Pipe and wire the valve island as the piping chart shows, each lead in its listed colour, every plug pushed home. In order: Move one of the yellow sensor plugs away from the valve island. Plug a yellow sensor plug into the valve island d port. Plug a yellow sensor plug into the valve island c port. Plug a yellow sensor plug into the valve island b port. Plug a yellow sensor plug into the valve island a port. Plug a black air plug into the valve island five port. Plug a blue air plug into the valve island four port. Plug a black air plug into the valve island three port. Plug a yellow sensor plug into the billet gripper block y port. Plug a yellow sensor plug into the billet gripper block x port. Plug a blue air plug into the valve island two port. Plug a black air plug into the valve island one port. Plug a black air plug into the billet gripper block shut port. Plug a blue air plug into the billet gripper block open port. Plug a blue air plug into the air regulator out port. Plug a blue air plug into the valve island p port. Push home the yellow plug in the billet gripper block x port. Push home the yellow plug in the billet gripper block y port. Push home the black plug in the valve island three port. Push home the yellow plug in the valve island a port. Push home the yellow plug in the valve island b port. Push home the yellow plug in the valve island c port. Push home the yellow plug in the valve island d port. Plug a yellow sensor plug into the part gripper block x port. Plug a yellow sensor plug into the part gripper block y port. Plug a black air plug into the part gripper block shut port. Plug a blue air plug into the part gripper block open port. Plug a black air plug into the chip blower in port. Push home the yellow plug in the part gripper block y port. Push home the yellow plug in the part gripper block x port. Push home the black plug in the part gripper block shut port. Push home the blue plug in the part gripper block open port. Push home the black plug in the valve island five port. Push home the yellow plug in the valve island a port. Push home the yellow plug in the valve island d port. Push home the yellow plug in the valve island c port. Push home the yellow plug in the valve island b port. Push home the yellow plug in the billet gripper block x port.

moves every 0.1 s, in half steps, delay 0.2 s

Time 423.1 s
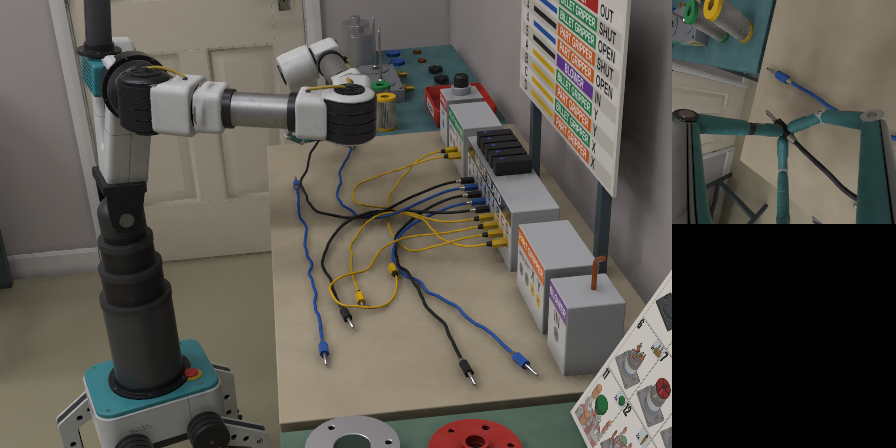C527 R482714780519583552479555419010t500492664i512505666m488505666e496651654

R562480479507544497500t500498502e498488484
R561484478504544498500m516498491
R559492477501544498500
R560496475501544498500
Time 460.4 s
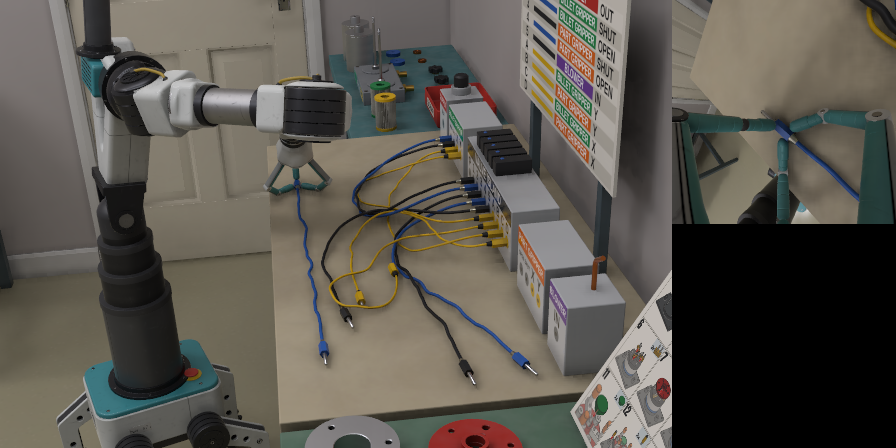C527 R464728741500586551509551414021t500481668i514507666m486507666e482636619

Rt500515491i482491490m518491490
Rt500511494i484493492m516493492
Rt500506497i486494493m514495493
Rt500505498i488495494m513496494
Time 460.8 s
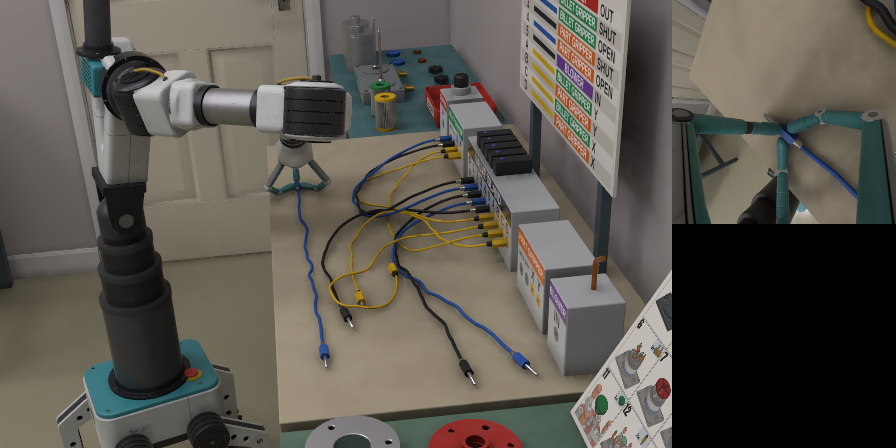C527 R464729741500586551509550414012t500489663i512505664m488505664e482636619

Rt500503499i489496495m512497495
R496500502t500503500i490497496m511498496
R496496502t500502500i491498496m510498496
R496490502t500501500m509499496
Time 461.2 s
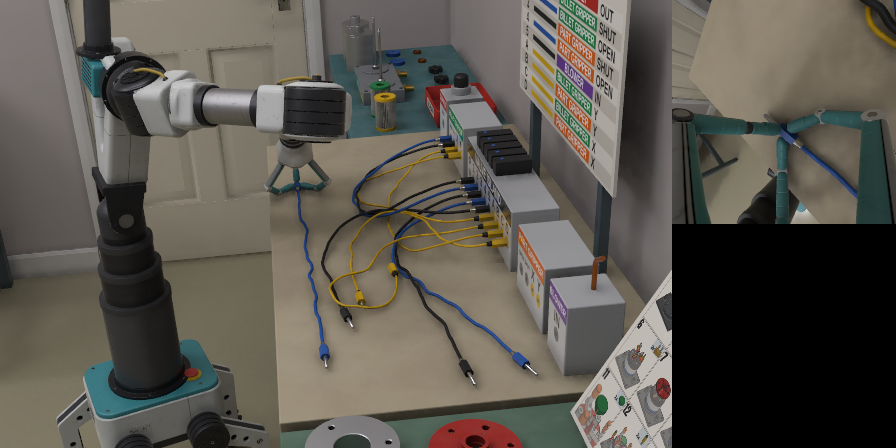C527 R464729741500586551509550414012t500489664i512505665m488504665e482636619

R496486502t500502499i489497494m512497494
R496480502t500508495i482493489m518494489
R497476501t500510494i480492487m521492487
R497468501i479492487
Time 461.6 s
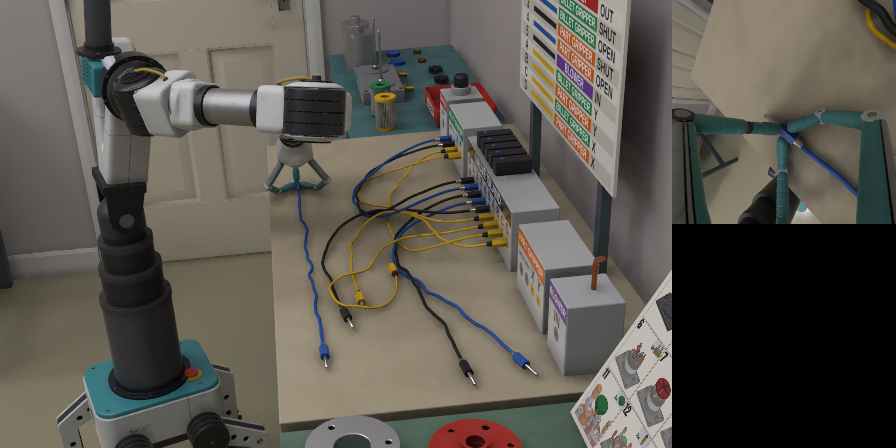C527 R464728741500586551509551414012t500489664i512505665m488505665e482636619

R497464501
R496466502
R496474502t500509495i479492486
hold
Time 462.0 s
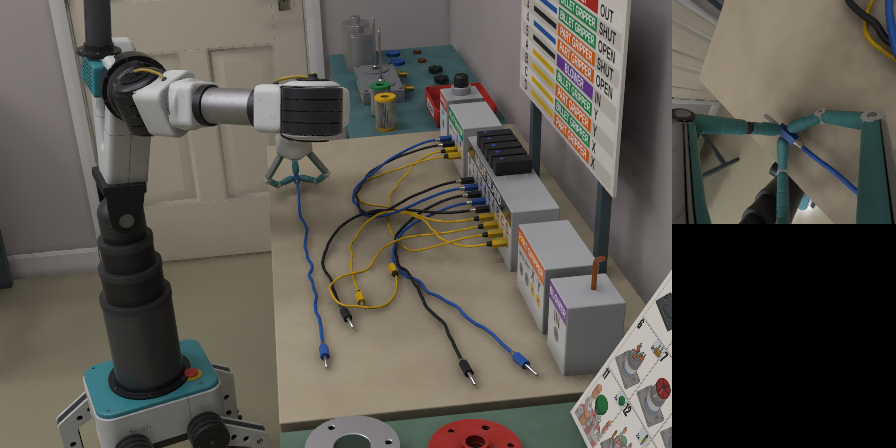C527 R464723741500586551509551414012t500489664i512505665m488505665e481634617

hold
Rm522493486
R499498502
hold
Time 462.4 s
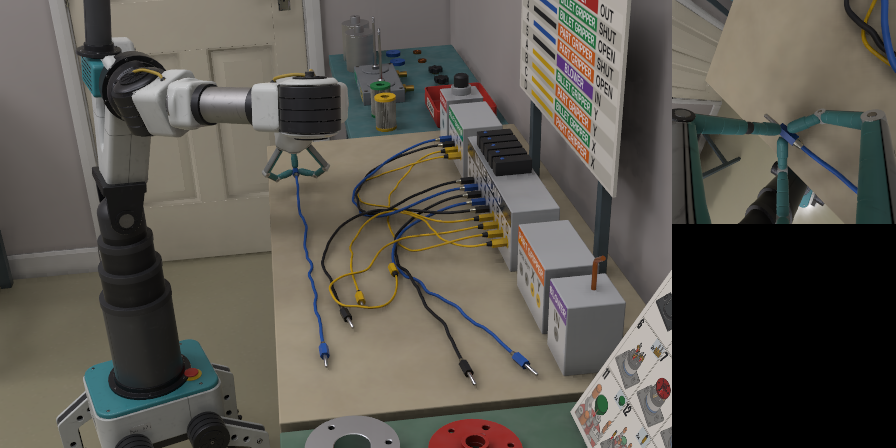C527 R464720741500586551509551414012t500489664i512505665m488505665e480633617

hold
Rt500508496i478493486
R498498503
R498496513502504501500
R498494528503508499500
R502490554503514499500t500507497i478493485e530480549
R504484577506518499500e540470577
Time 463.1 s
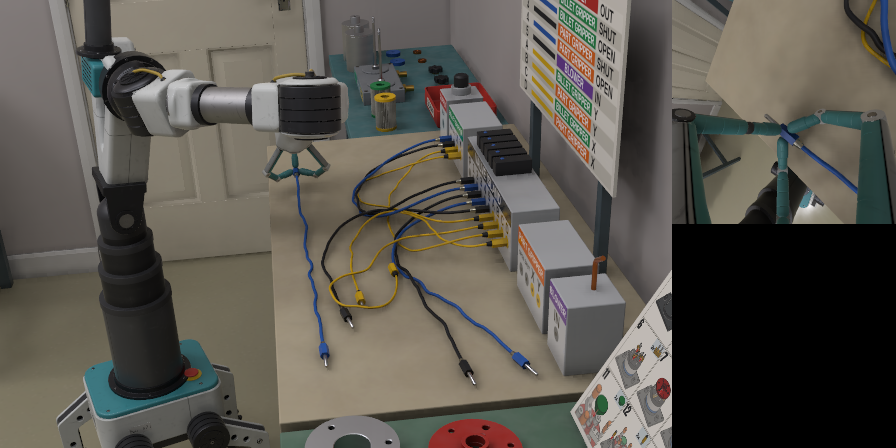C527 R464720741500586551508551414012t500489664i512505665m488505665e481633617

R509480602507524500500
R509476617508530498500
R513476622508532498500t500506498m523494486
R516476617509534497500
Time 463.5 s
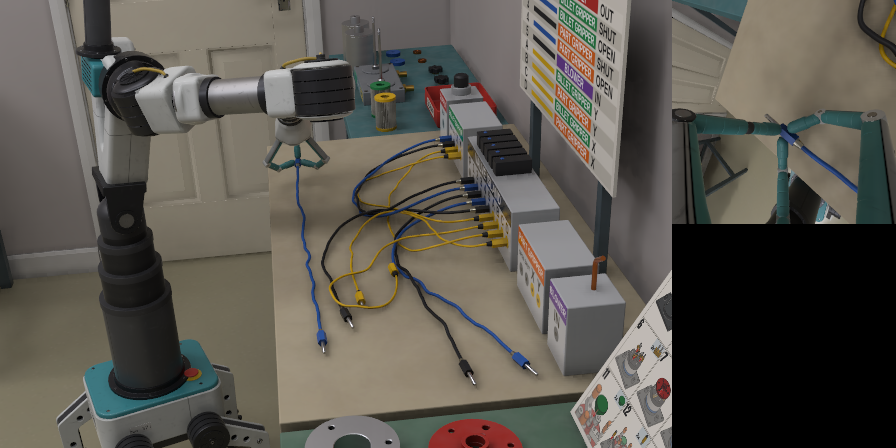C527 R466718753505584554500554416012t500489664i512505665m488505665e487629630

R523480599508536498500t500505498i479494486m522494486e525496603
R532482582507538497500e516496590
R542486559504540498500t500504499m521495487e510498572
R550490543503542499500i480495487e507500555
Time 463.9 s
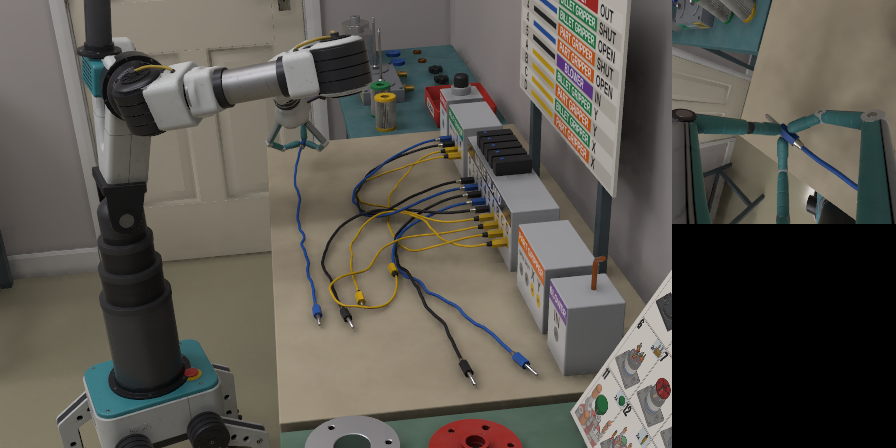C527 R470714773516582555484558420011t500490664i512505665m488505665e494627652

R554494531503542499500
R556496528501542498500t500503499
R556496528501542498500m520496487
R556494528498542499500t500502500m520496488
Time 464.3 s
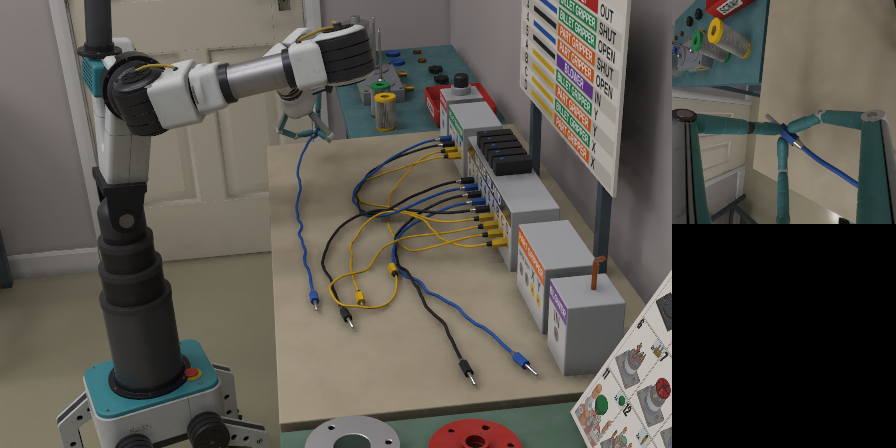C527 R480712782530581551465559427011t500490665i512505665m488505665e496626664

R556494528500542500500i481496488e499498552
R554494527499542497500t500501500
R556496528501542498500
R556496528499542497500m519497488
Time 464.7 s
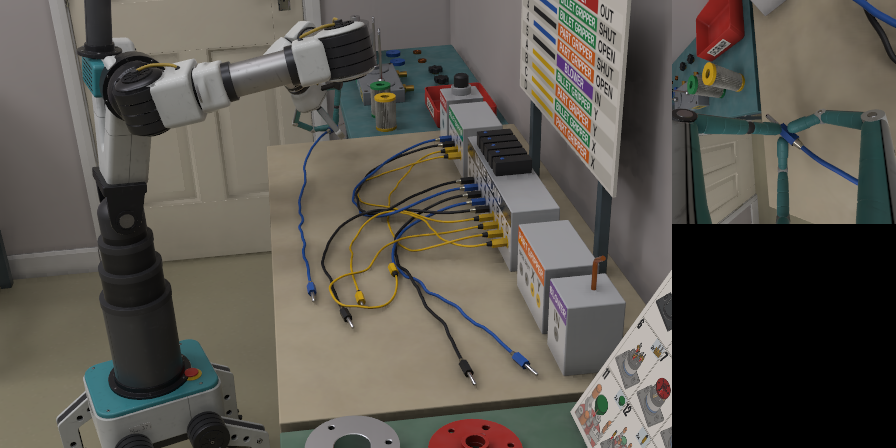C527 R492712786541581542448559438011t500490665i512505665m488505665e496627673

R560496526498542499500t500500501
R562494522498542496500i481497488
R570492518496542495500e490502558
R577492515494540491500e487496559
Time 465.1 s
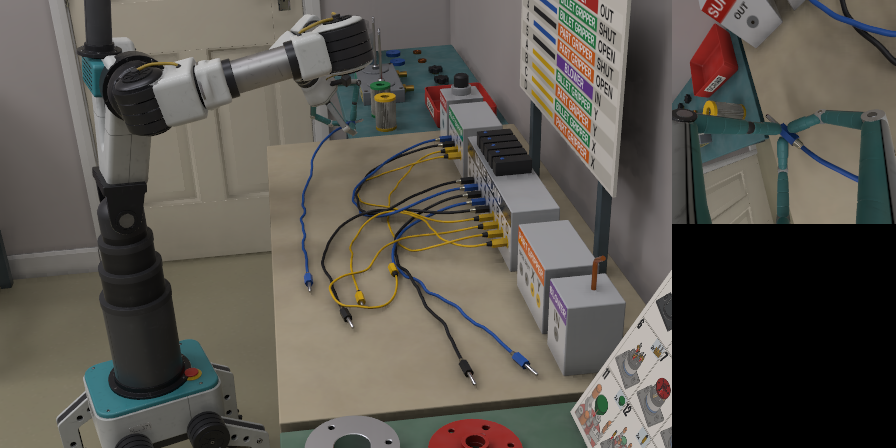C527 R503711789551580530435559453011t500490665i512505665m488505665e495627683

R586496512489538491500m519497489
R593500509488538489500
R595508506486538488500t500500501
R595514506486534488500m519498489
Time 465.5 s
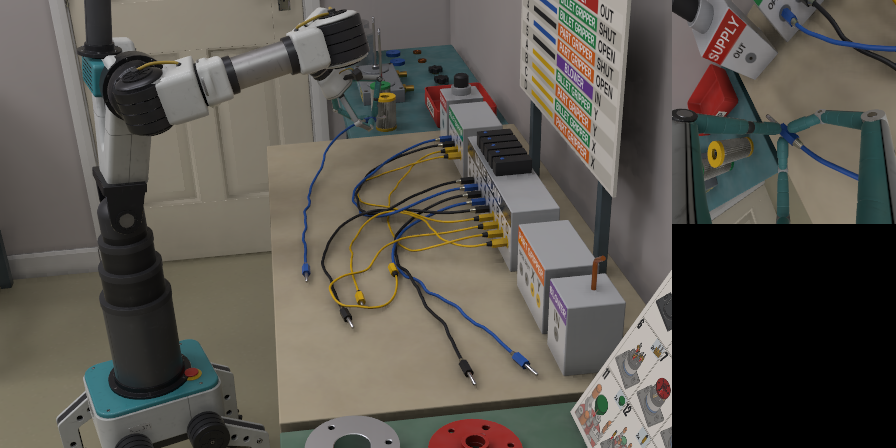C527 R518710791559579514427560468012t500489666i512505665m488505665e493627694

R588520506488528492500t500499501
R579524505490522493500
R564522505493514496500i481498488m518498489
R550520505498508496500
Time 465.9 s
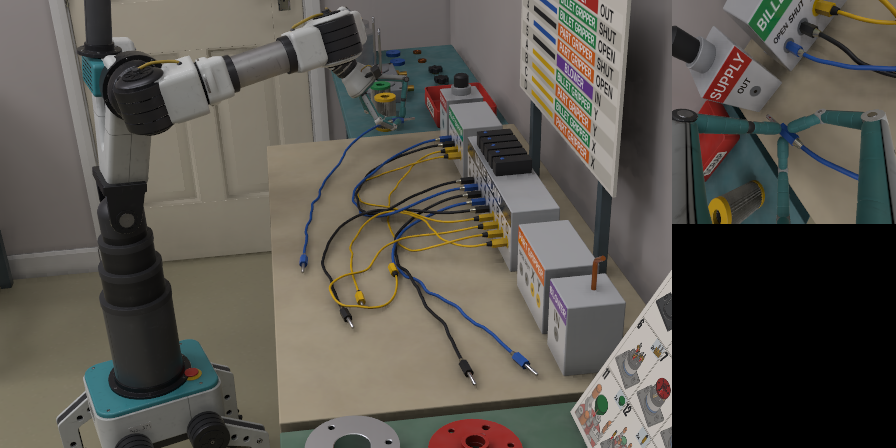C527 R535713790565576494425562478012t500489666i512505665m488505665e490631705

R534512503
R522508500m519498489
Ri481497487m519497489
R502500501i480497487
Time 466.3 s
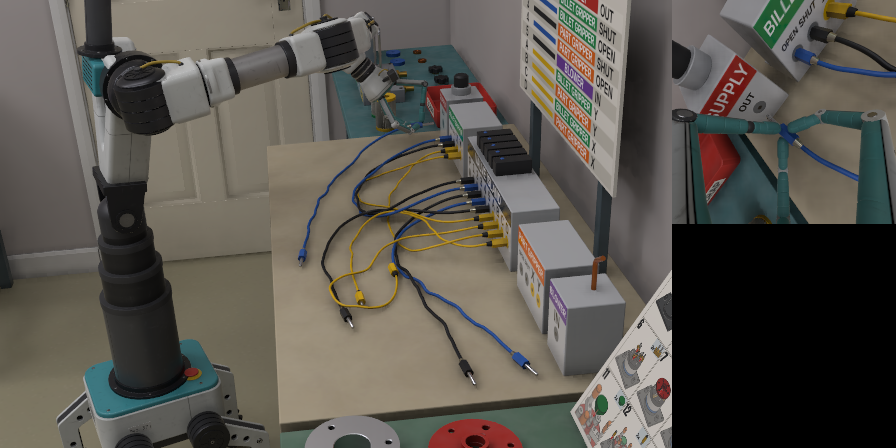C527 R546717790565575488424563482012t500489666i512505665m488505665e489635710

hold
Rt500501500
hold
hold
R502496501
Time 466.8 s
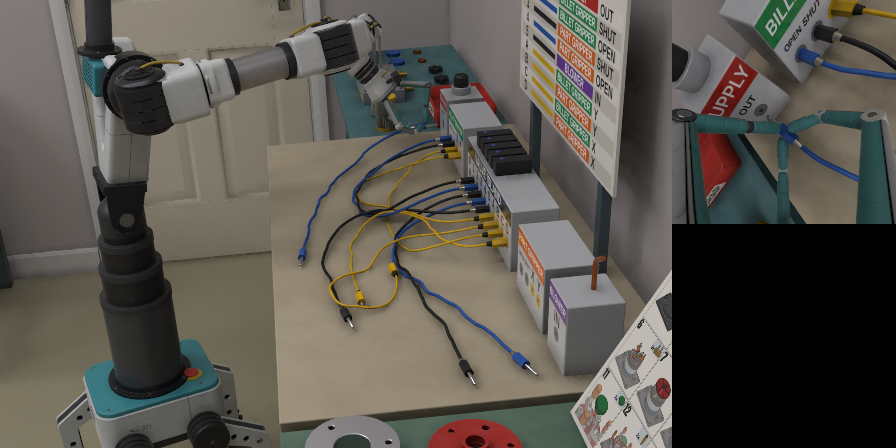C527 R547717790565575488425563482012t500488666i512505665m488505664e489636710

R508496503
R515496503
R517498504m520498489
R518496502
R515496503501502498500
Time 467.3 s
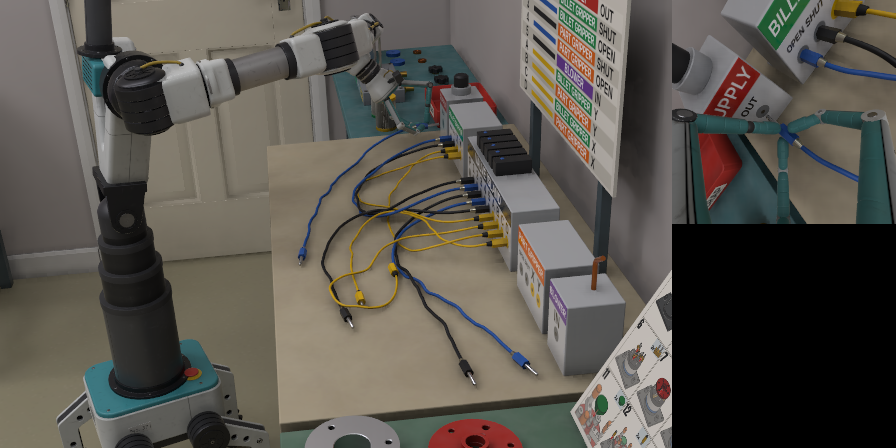C527 R549717790565575488425563482012t500489666i512505665m488505664e489636710

R514496504506504494500
R511498505508508491500
R509498504509508489500m519498489
R507496504508508491500
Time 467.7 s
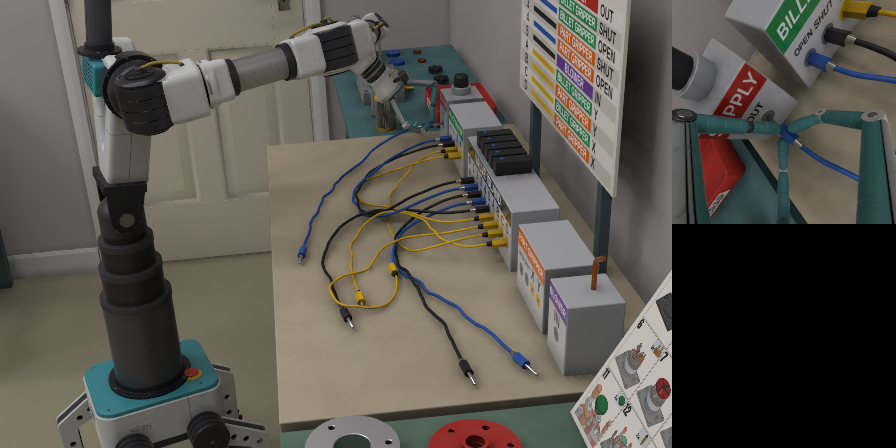C527 R552717791566574488425564484012t500489666i512506665m488506665e488637711

hold
R503496502i480497488
hold
hold
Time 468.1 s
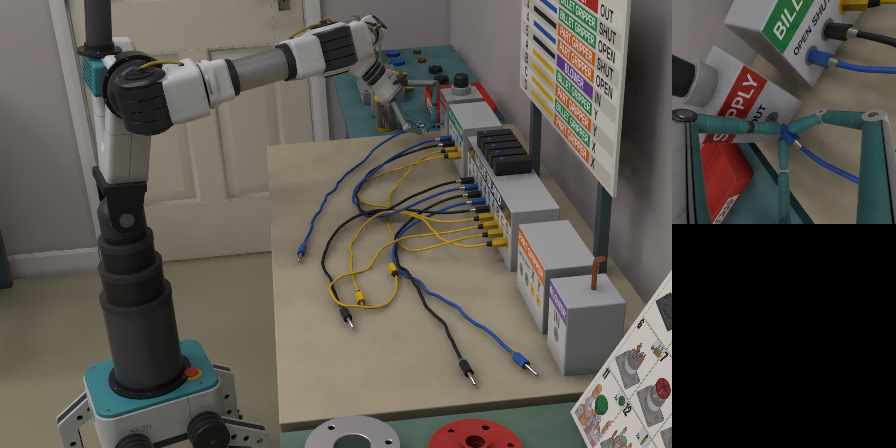C527 R553717791569572489428568490012t500489666i512506665m488506664e488637712

R502496501499500494500
R503496499499498490500t500503498i474493483m523494485
R501494498501496484500t500505497i473492481m525492483
R501492498502496479500i473493482m526492483
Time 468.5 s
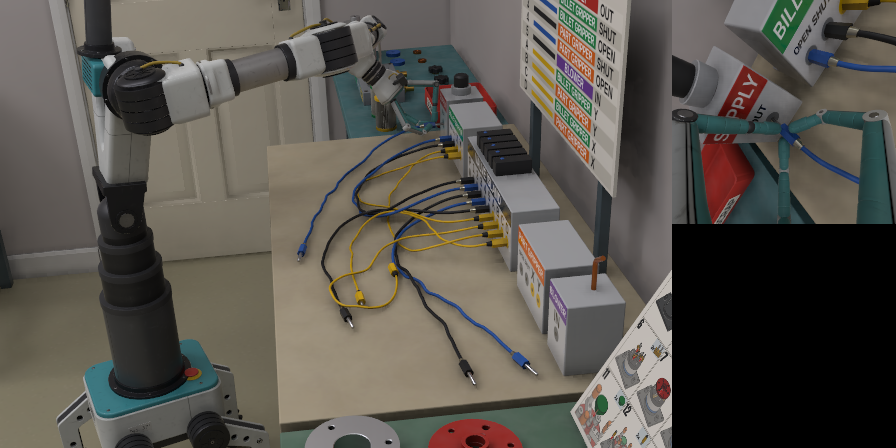C527 R554717791569571489428569491013t500489666i512507665m488507664e488637712

R501490498501496477500i475494484m525493485
R503490499501498477500m524494486
R504490501502498482500
R507494500t500502499i475494484
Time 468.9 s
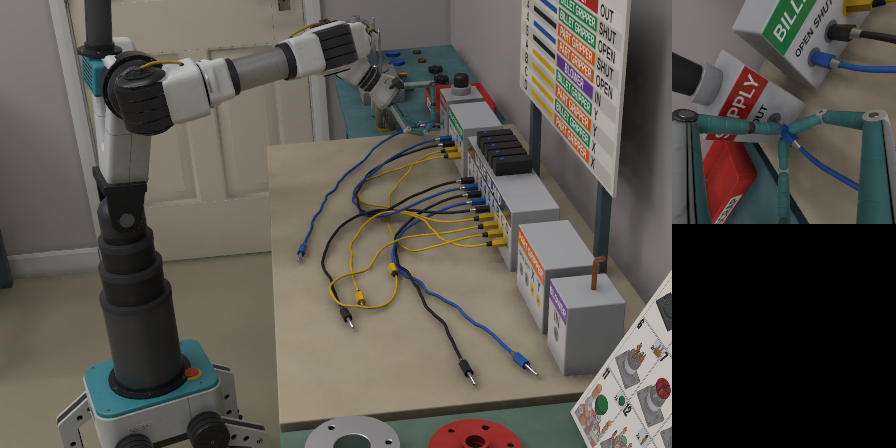C527 R554716791577563491436576489011t500490666i512506664m488506664e488636712

R509494501t500501500m525494485
R509494501
Ri474494484
hold
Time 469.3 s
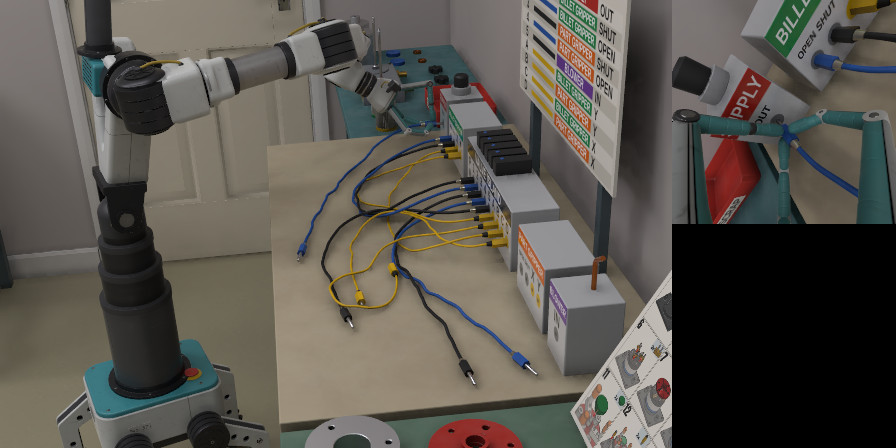C527 R555715792581558493442581490010t500493664i512507664m489507664e488636712

hold
R503496499t500499501i475495485m523494486
Rt500498501i483494490m516495491
R498498499498500499500t500499500i493499497m506498497
R496500499t500500499i500500501m500500501
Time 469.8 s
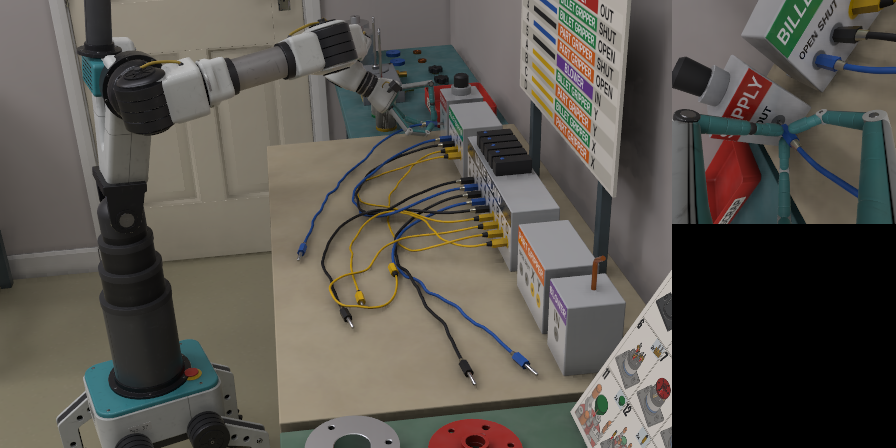C527 R556715792582557493442581490010t500492665i512506664m489507664e488636712

R490500501493496500500i500501500
R484500502490494501500
R482498502487492501500
R482496502490494501500m501501499
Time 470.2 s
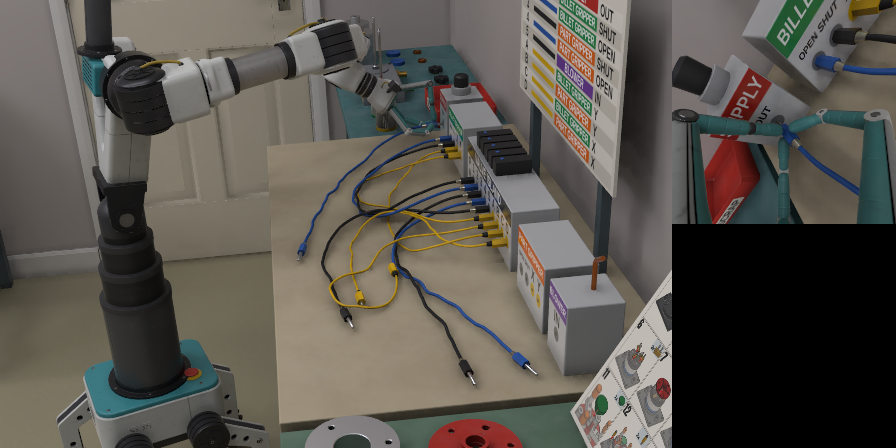C527 R555715792582557492443581487012t500492664i513506665m487507665e488636712

R487496501493496500500
hold
Ri498500499m502501499
Rt500497503i500501502m499501502
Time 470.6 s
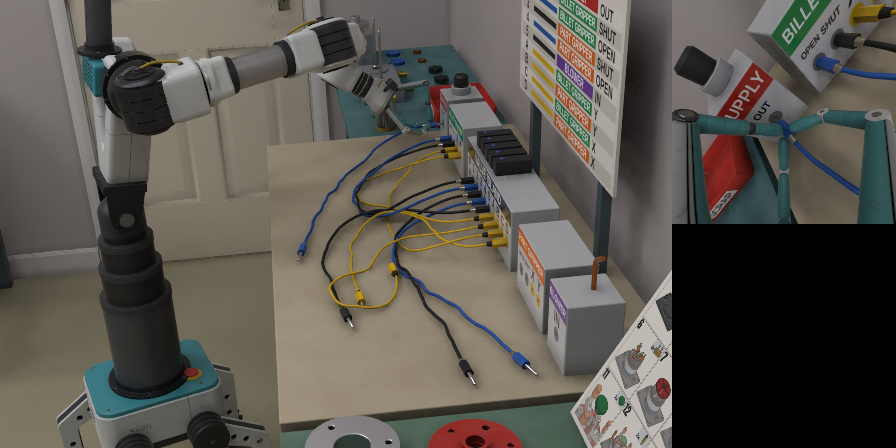C527 R553715792582557492443580481012t500492664i513507665m487507665e487635713

Rt500501501i496499500m504498500
Rt500506497i491495496m509495496
Rt500510494i487494493m512493493
Rt500505497i489495495m510495495
Rt500508495i483492490m516492491
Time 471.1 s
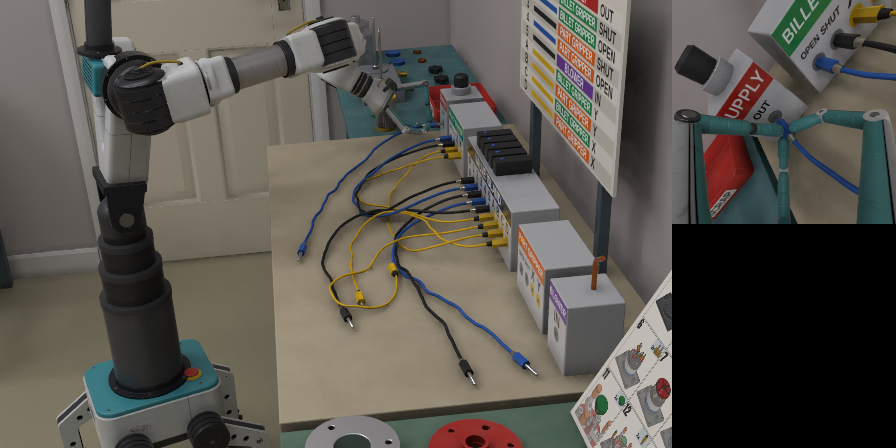C527 R553715792582557492443580480009t500494664i513506666m488506665e487635713

Rt500508495i482492489m517491489
Ri483492489
Rt500506497m517492489
Rt500505498i483493490
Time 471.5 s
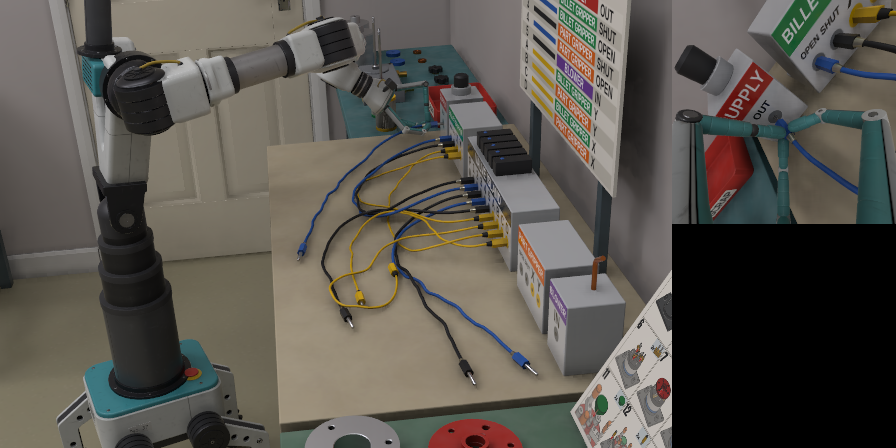C527 R553715792582556492443580480008t500496661i513505666m488506666e487635713

hold
Rt500505499
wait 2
Rt500503500m516492489
R499496502t500505498i481492487m519491486
Rt500507497i478491485m521490484
R500494500t500508497i477491484m522489483
R504494501
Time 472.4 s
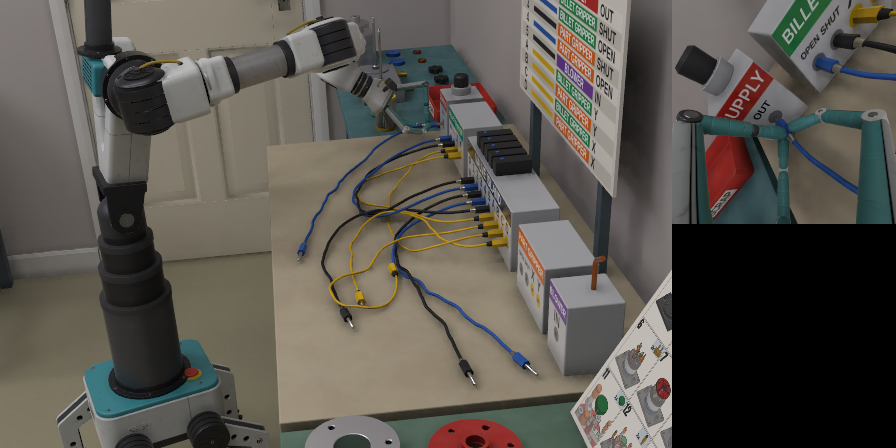C527 R553714792582556492443580480007t500497661i513505666m488506666e487635713

R507494500t500507497
R512496501
R514496500
R518496502e498500503
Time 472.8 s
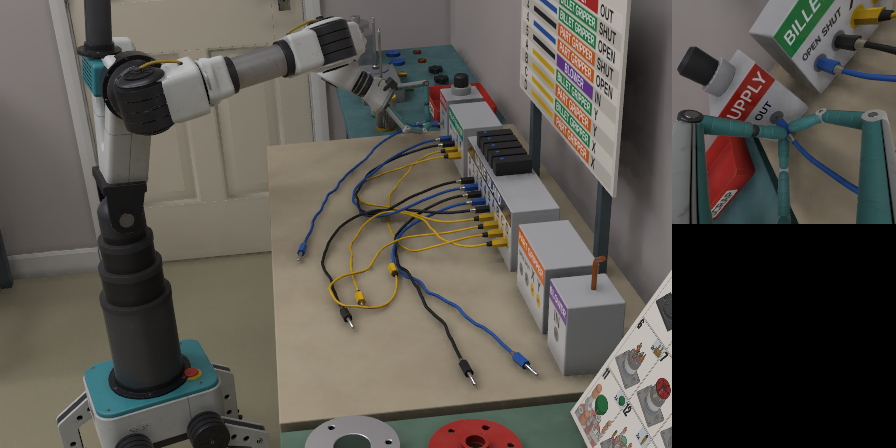C527 R553714792582557492443580480007t500497661i513506666m488506666e487635713

R521496502t500506499i477490484m523489483
R525496502
R528496502
R525496502
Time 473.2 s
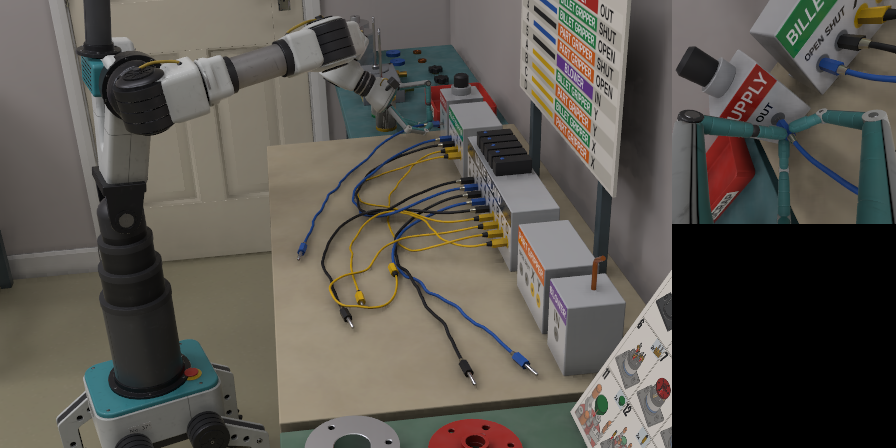C527 R554714792582557492443580480007t500498661i513507666m488507666e487635713

R519496501t500504500i476490483m523488482
hold
R512496501
hold
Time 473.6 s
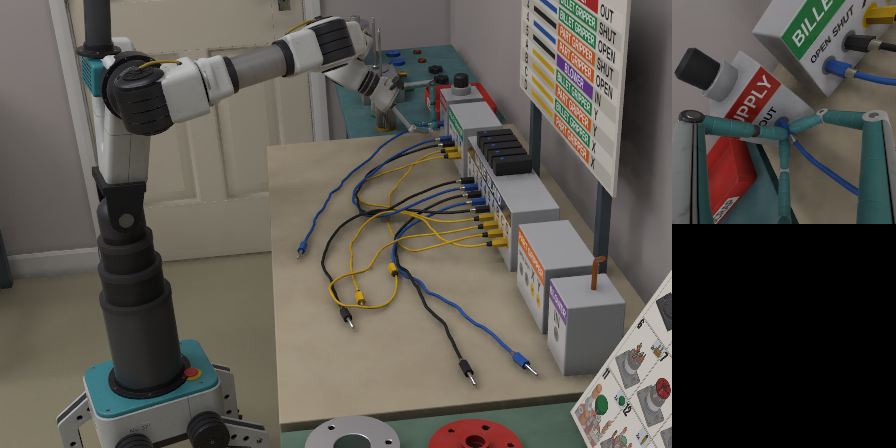C527 R557714792582557492443580480007t500498661i513507666m488508666e487635714

Rt500503501m523487481
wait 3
Rt500502502i475490482m523488481
R509496501
R506498502
R500500500t500502502i476491482m524488480
R496500499
R494500501t500502502i475491481
R493500500500500500500
hold
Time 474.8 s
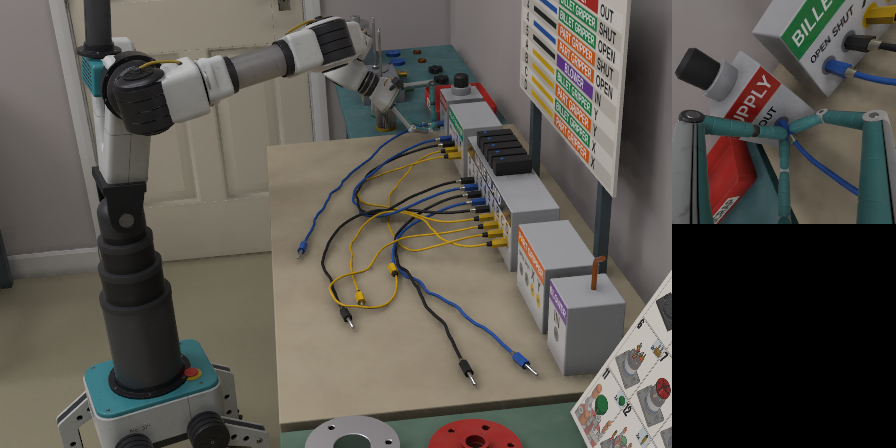C527 R557714792582556492443580480007t500498661i513507666m488507666e487635714

hold
Rt500502503m525489479
hold
hold
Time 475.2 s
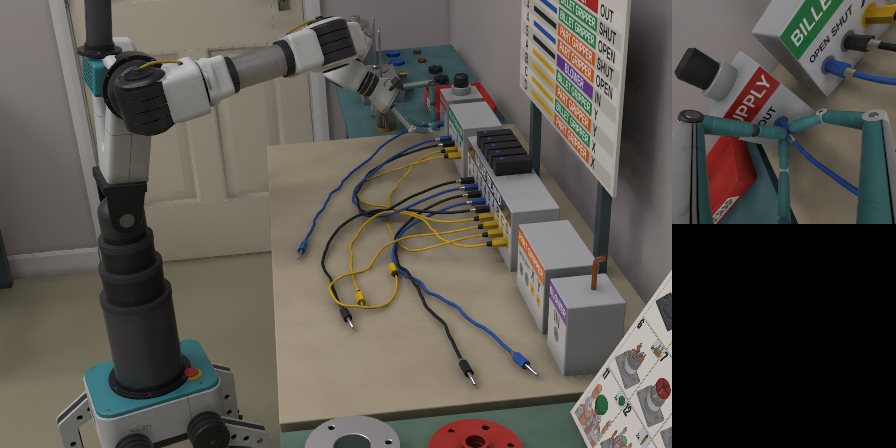C527 R557714792582556492444580480008t500497662i513506666m488507666e487635713

Rt500501503i477493483m522490481
Rt500499504i479495485m520492483
R494498501t500499502i486496491m513495490
Rt500501499i497499498m504499498
R487494501i501501500m500501500
R470484502t500500498m499501501
R451470501t500501499i500501500m500501500
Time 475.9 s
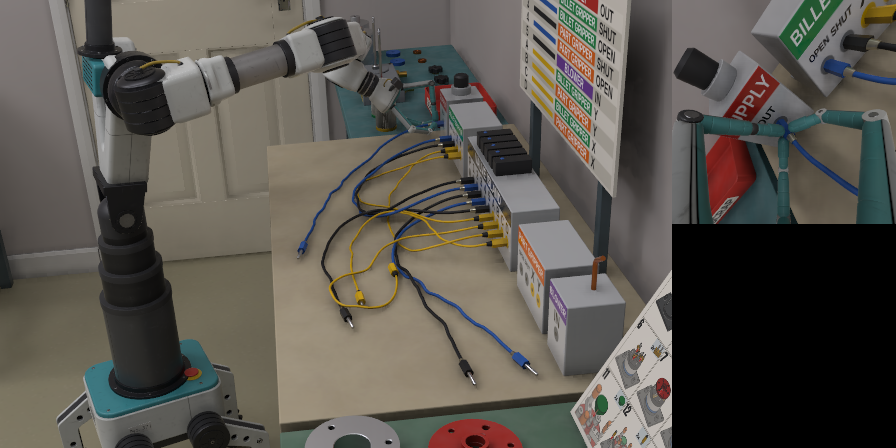C527 R557714792582556492444580480009t500494665i513506666m488506666e487635713

R435450500t500499499i500501500m499501500
R428440500t500490502i505503501m495503501
R433442499t500486503m494503501
R450454500t500488504i503502501m496502501
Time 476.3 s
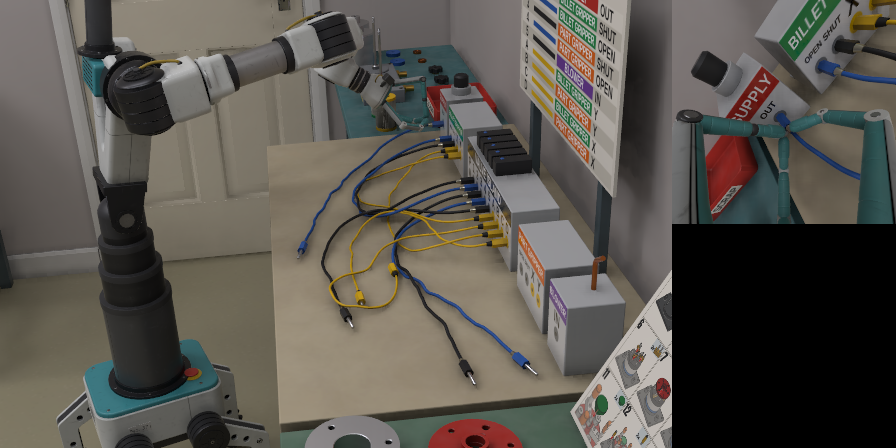C527 R550710792582556492444580480010t500495663i514507666m488507666e487632713

R471472500
Rt500498501
hold
hold
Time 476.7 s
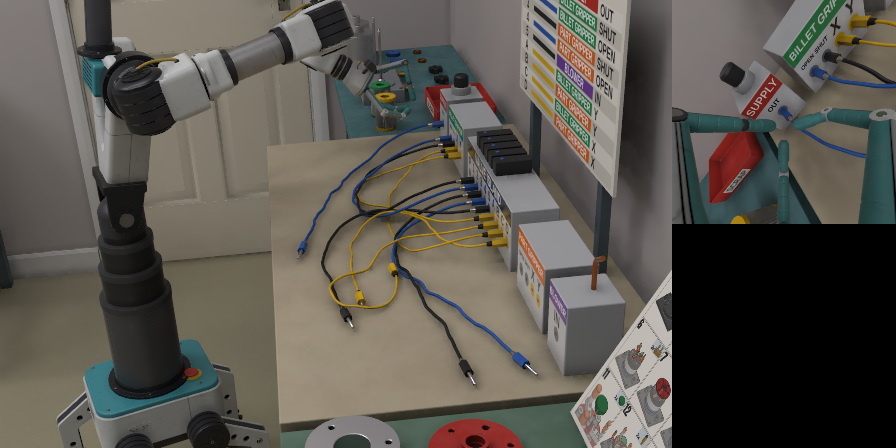C527 R541702792582556492443580480026t500481667i518510667m483510667e486626712

B500501500
R498498499
R501498496 B500503500
R503498492 B500504500
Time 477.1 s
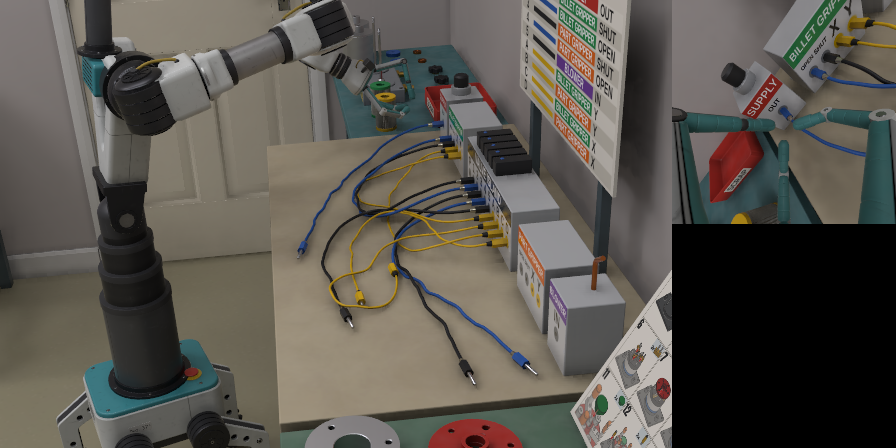C527 R541702792582556492443580480027t500481667i518510667m483510667e486625712

R503498488 B500506500
R503498488 B500507500
R506498484 B499509500
R508496481 B499510500
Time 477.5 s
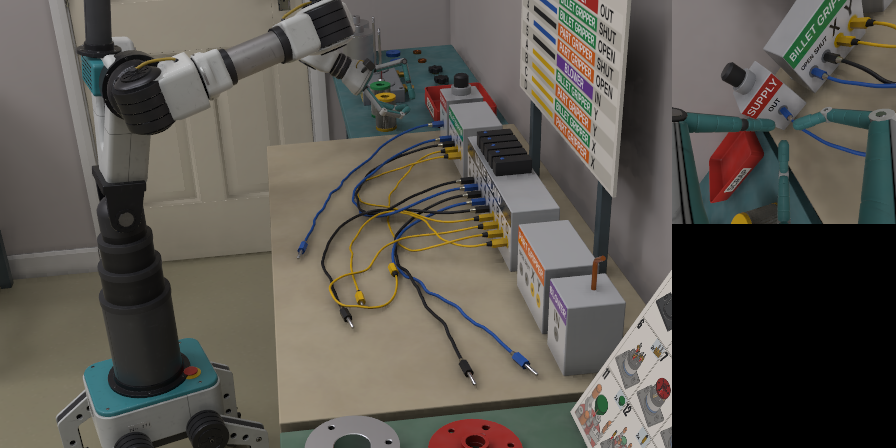C527 R541702792582556492443580480027t500481667i518510667m483510667e486625713

R508496477 B499511500
R509496475 B500512500
R512500472 B499513500
R513498470 B499514500
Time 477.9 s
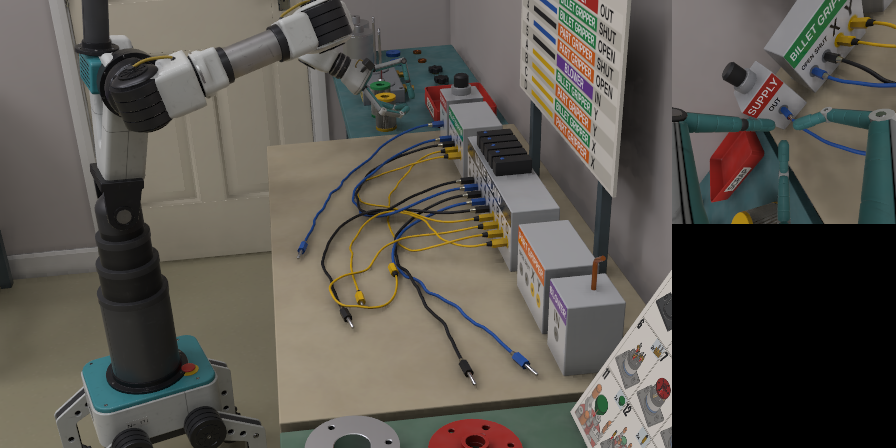C527 R540702792582556492443580480027t500481667i518510667m483510667e485625713

R514498468 B499515500
R515496467e509492468 B499516500
R515500467 B499517500
R514498464 B499518500
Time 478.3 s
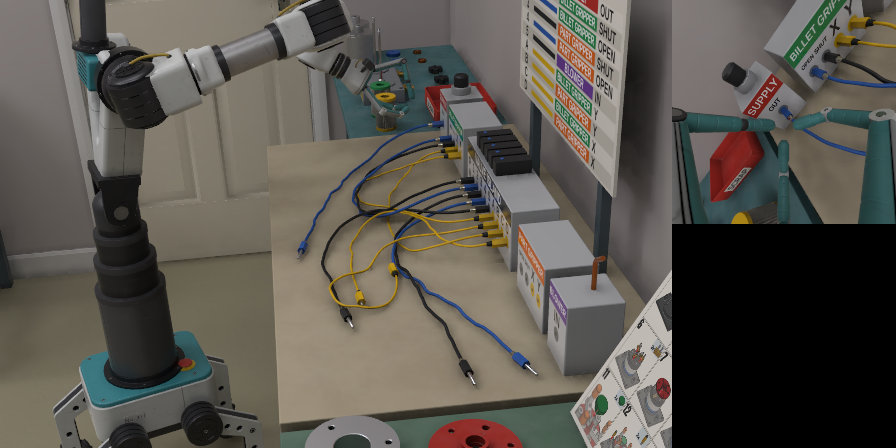C527 R540702792582556492443580480027t500481667i518510667m483510667e484624713

R514498464 B499518500
R517496463 B499517500
R516496462 B499517500
R517496461 B499517500
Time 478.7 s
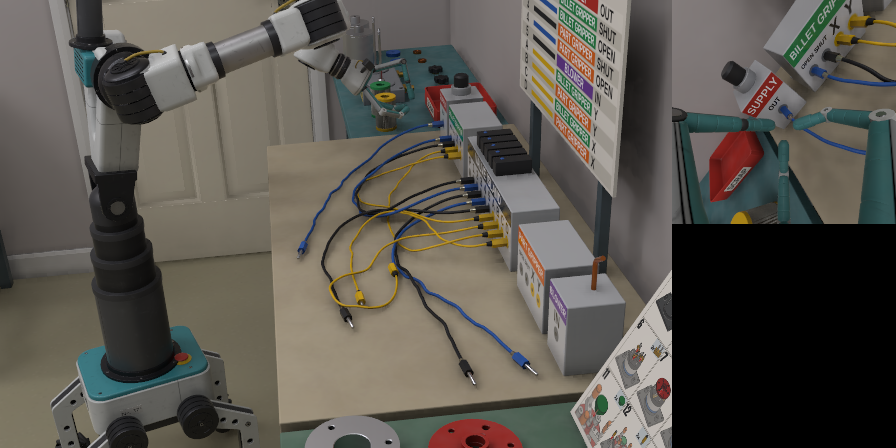C527 R540702792582556492443580480027t500481667i518510667m483510667e483623714

R516498462 B499517500
R516498465 B500517500
R515498467 B500516500
R514498468 B499515500
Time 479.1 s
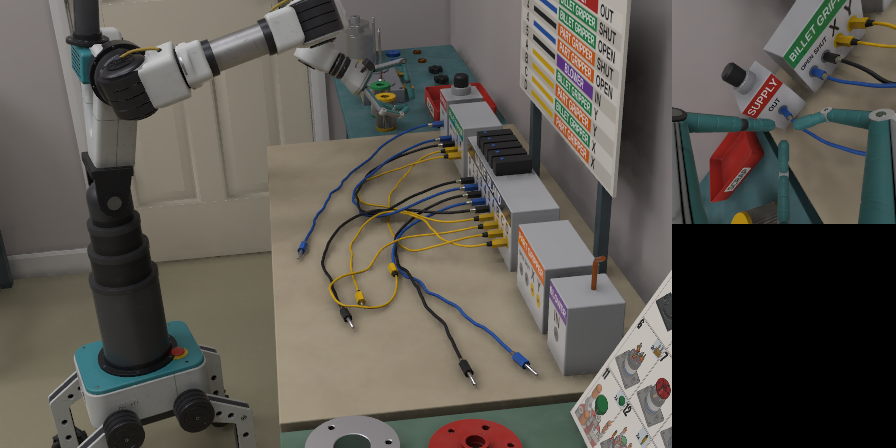C527 R540702792582556492443580480027t500481667i518510667m483510667e481622714

R513498470 B499515500
R511496469e502494475 B499514500
R511498473 B499513500
R508498477 B499511501
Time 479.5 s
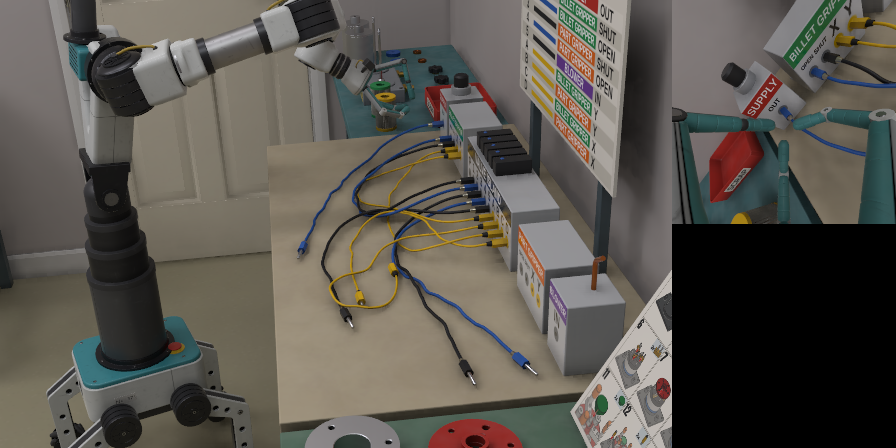C527 R540702792582556492443580480027t500481667i518510667m483510667e479621714

R508496477 B500510500
R508498481 B500508500
R508498484 B500507500
R503498488 B499506500
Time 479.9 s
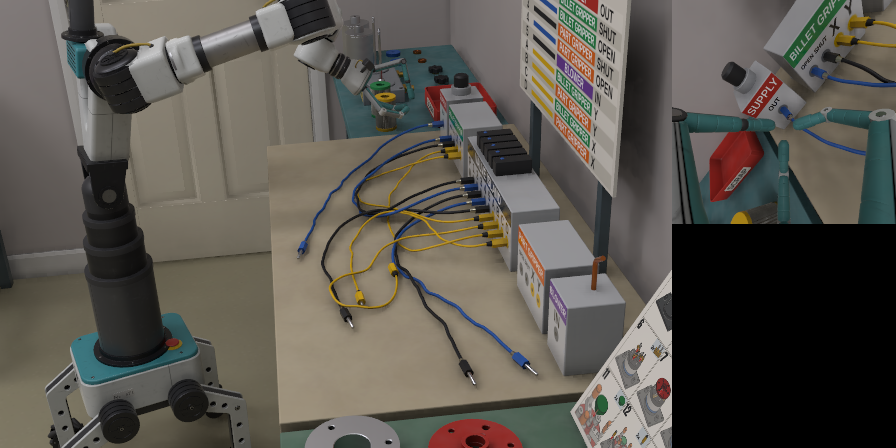C527 R540702792582556492443580480027t500481667i518510667m483510667e477620715

R501496491 B499505500
R499496494
B500501500
hold
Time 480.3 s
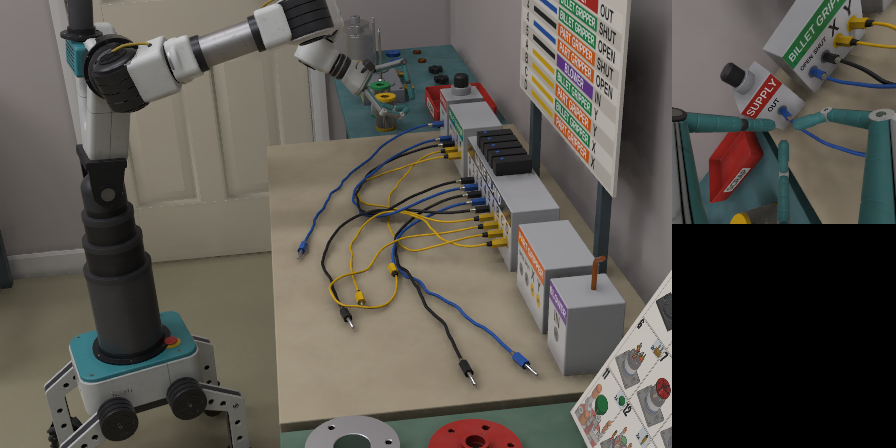C527 R540702792582556492443580480027t500481667i518510667m483510667e476620714

hold
hold
R493498493500504500500t500498500i501501500m499501500
R488498482502508501500
R480502462502516504500
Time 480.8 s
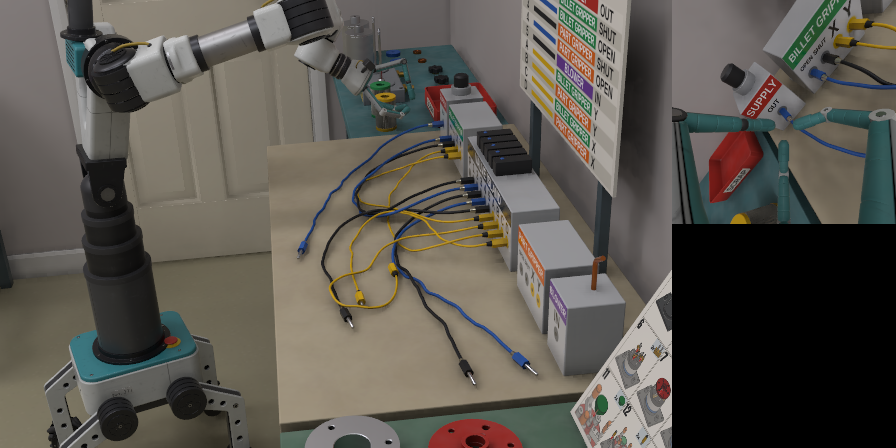C527 R540702791582556492443580480027t500481667i518510667m483510667e476620714

R472502445503524507500
R462506427504532508500
R456508418505538511500
R455510410505540511500
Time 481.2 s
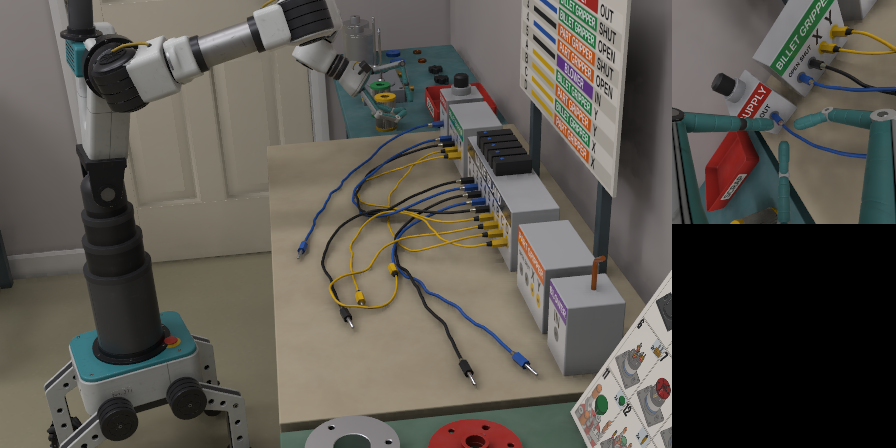C527 R538702785580558486440579486030t500479667i519511667m482511667e476620712

R454508407505542511500e502504465
R454506407505542511500e501502460
R452504406507542512500
R452504406507542512500
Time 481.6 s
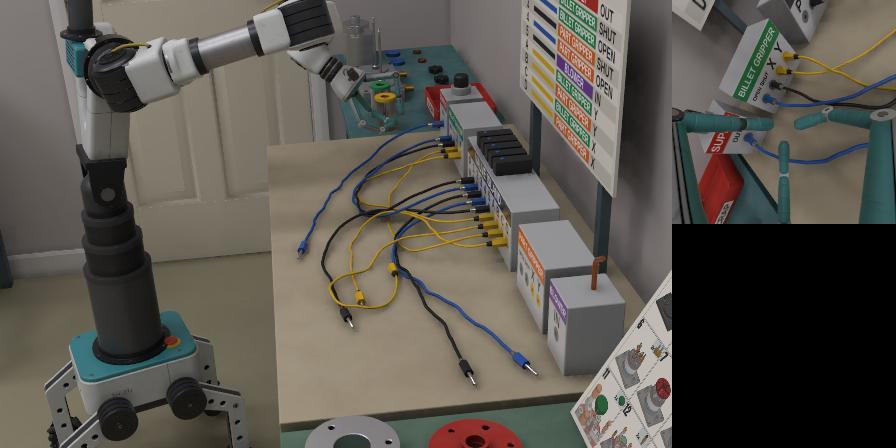C527 R530705768572563471434575503030t500479667i519511667m482511667e477621706

R451506407508542510500
R453506408507542507500
R451504407507542507500
R452504406507542507500
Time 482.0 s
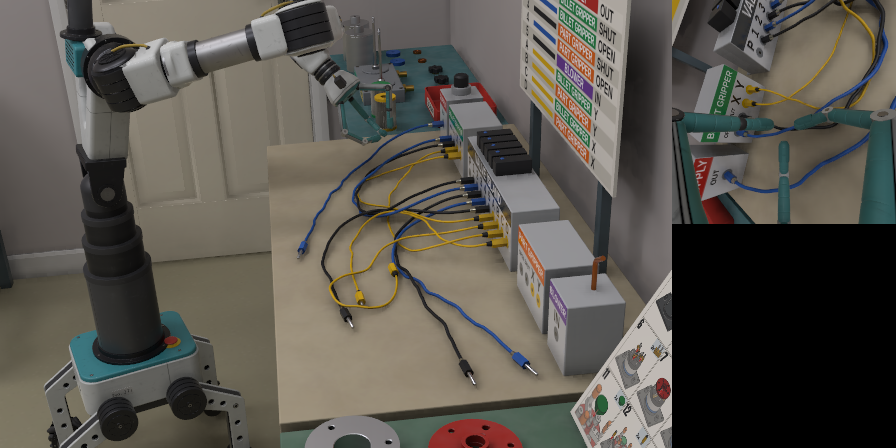C527 R521707750559569458433571523030t500479667i519511667m482511667e477622697

R454502407510540507500e486504431
R454500407511540505500e480484433
R453498408511542505500e477484427
R451498407511542505500e474496420
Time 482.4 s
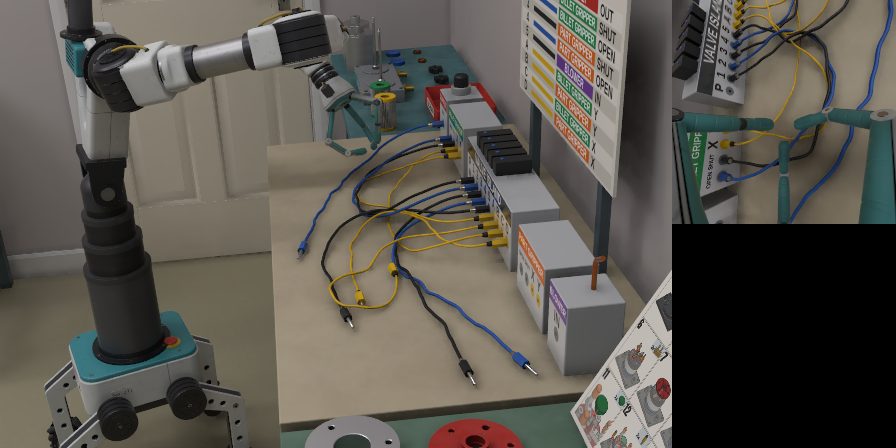C527 R512708733544574449438566543030t500479667i519511667m482511667e475624686

R452500406510542507500
R452502406510542507500
R454502407511542505500
R453504408511542502500
